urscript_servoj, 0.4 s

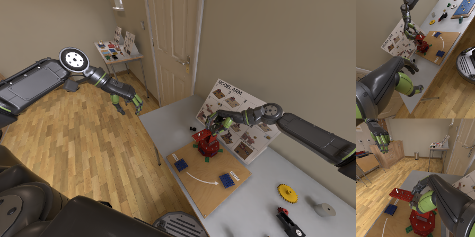R joints 76 38 -82 87 129 -47 -12, 472 -4 998, -45 51 -74, 62 77 16, 22, tips 15 26 124, 22 58 123, 5 69 125, -10 43 56, -22 42 51. L joints 84 83 -66 109 118 -78 -38, 388 329 1083, 0 0 -100, -42 91 0, 40, tips 15 -19 125, 23 -74 125, 6 -75 126, -10 -40 66, -21 -39 60. Torso joints 431. Base. Head 18 44. Camera 100 27 1403, 68 22 -70, 31 -95 0
servoj([1.3194, 0.6601, -1.4287, 1.5239, 2.2443, -0.8279, -0.2158]) # right
rq_move(197) # right
set_thumb([0.015, 0.026, 0.124]) # right
set_index([0.022, 0.058, 0.123]) # right
set_middle([0.005, 0.069, 0.125]) # right
set_ring([-0.010, 0.043, 0.056]) # right
set_little([-0.022, 0.042, 0.051]) # right
servoj([1.4649, 1.4566, -1.1546, 1.8968, 2.0597, -1.3568, -0.6680]) # left
rq_move(148) # left
set_thumb([0.015, -0.019, 0.125]) # left
set_index([0.023, -0.074, 0.125]) # left
set_middle([0.006, -0.075, 0.126]) # left
set_ring([-0.010, -0.040, 0.066]) # left
set_little([-0.021, -0.039, 0.060]) # left
set_torso([0.431])
set_base([0.000, 0.000, 0.0000])
set_head([0.3165, 0.7741])

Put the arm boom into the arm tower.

servoj([1.3176, 0.6606, -1.4295, 1.5262, 2.2426, -0.8255, -0.2151]) # right
rq_move(170) # right
set_thumb([0.014, 0.021, 0.124]) # right
set_index([0.022, 0.064, 0.124]) # right
set_middle([0.005, 0.075, 0.125]) # right
set_ring([-0.010, 0.044, 0.056]) # right
set_little([-0.021, 0.041, 0.052]) # right
set_thumb([0.015, -0.018, 0.125]) # left
set_index([0.023, -0.075, 0.125]) # left
